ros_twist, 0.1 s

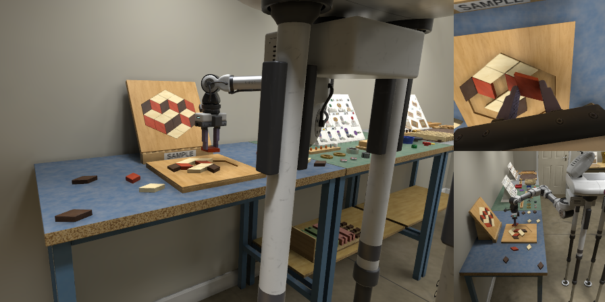R 700 -53 82, 0 0 -100, 12 -99 0, 37. Base. Camera -232 492 300, 81 -54 -21, -55 -84 2

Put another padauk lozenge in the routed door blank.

twist: {linear: {x: -0.038, y: -0.106, z: -0.067}, angular: {x: 0.01, y: -0.02, z: -0.28}}
gripper: {position: 0.027}
cmd_vel: {linear: {x: 0.000, y: 0.000}, angular: {z: 0.00}}
